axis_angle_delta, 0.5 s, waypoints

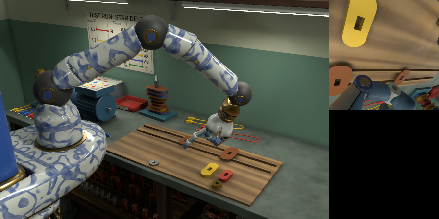R 418 -326 88, 5 46 -89, 10 88 46, 115, tips 0 28 100, 73 42 146, -73 42 145. Base. Camera -529 -857 693, 73 55 -39, 59 -81 -3

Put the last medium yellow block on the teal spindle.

position: -3.1 -5.7 -3.7; rotation: -0.09 -0.03 1.00 6.7; gripper: 11.5; thumb: 0.0 -0.1 -0.2; index: 0.0 0.0 0.0; middle: 0.0 0.0 0.0
base: 0.0 0.0 0.0
